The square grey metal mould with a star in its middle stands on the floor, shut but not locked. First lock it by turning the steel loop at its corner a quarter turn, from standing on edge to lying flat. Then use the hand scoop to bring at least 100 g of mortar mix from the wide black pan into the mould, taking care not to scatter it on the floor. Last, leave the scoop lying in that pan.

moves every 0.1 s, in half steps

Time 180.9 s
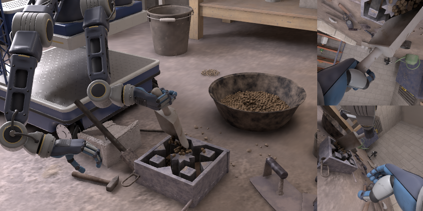C527 R444655472547588504588453507040t512513604i518566605m503566605r490567602e405573526 L503625520586478547448465578000t514455599i513451603m506470562r492473558e444572580

Lt500501500i501503500
Lt499509502i500495502
Lt499510503i499493502r500496493
Lt499508503m500496497r500496494
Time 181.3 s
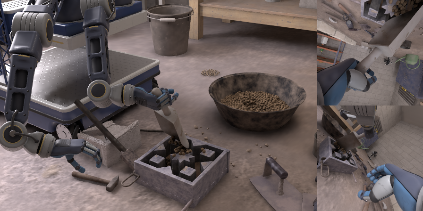C527 R444655472547588504588453507040t512513604i518566605m503566605r490567602e405573526 L503625520586478547448465578000t514464601i514444605m506471561r493473557e444572580

Lt500496499i501506498m499495498r499495495
Lt502481492i503521492
Lt504473484i505529485m499496497
Lt503479487i503522488m500497496r500496493
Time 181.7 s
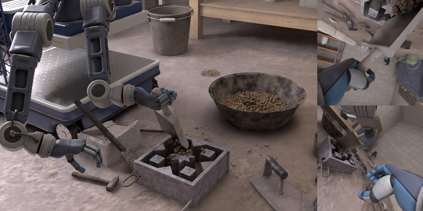C527 R444655472547588504588453507040t512513604i518566605m503566605r490567602e405573526 L503625520586478547448465578000t513455598i514451603m505470562r492472558e444572580

Lt502487492i502517492m500498494
Lt501495497i502509497
Lt501503501i501501501
Lt500510503i500492503
